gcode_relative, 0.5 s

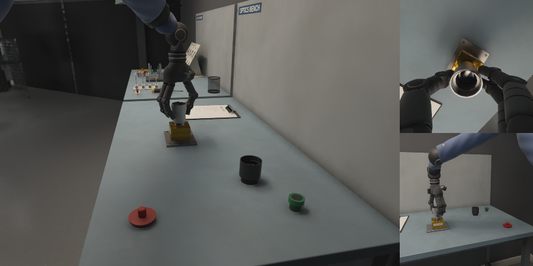R 684 -626 960, 0 0 -100, -76 65 0, 49, tips 0 -37 176, 15 35 178, -15 35 178. Base. Camera -209 -893 1244, 91 19 -37, 21 -98 1

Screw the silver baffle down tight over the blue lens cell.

G91 G1 X-0.4 Y0.8 Z-0.2 A-0.3 B0.1 C52.6 S48.8
